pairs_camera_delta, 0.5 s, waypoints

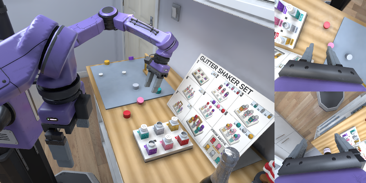R -132 103 419, -1 81 59, 9 -59 80, 94. L 63 -20 906, -29 87 39, -54 -49 68, 45. Base. Camera 654, 1 -81 -59

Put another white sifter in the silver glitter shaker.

R: position x=+0 y=+0 z=+0 rotation rx=-0.1 ry=+0.0 rz=+0.0 | L: position x=+31 y=-120 z=+130 rotation rx=+2.8 ry=-9.6 rz=-10.2 | base forward=+0 left=+0 turn_left=+0.0
